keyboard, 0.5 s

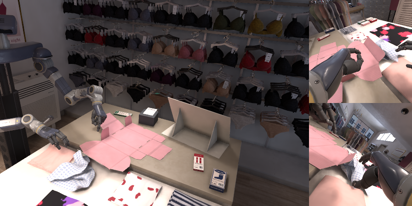R -457 748 996, 55 80 -22, 71 -59 -38, 69, tips 15 5 124, 24 89 126, 6 89 125, -10 40 66, -21 39 60. L -323 706 1147, -29 88 -38, -76 3 65, 0, tips 33 -78 95, 29 -110 121, 5 -40 64, -10 -37 59, -22 -38 54. Base. Camera 820, 3 41 91, 100 -7 0

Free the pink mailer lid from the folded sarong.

R> d22 f14 s2 k7 e4 l7 x29 thumb 0 11 0 index 0 -11 0 middle 0 -11 0 ring 0 0 1 L> d53 r11 w41 i20 q6 l14
